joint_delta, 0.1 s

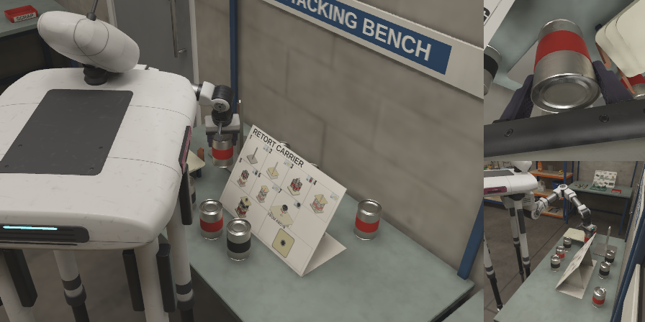R joints -25 106 95 122 97 82 74, 644 -229 978, 31 5 -95, -15 99 0, 72. Torso joints 686. Base. Camera -880 -372 2040, 80 4 -60, 5 -100 0

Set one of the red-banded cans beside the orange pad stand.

R489486536570544489426490 B500500500
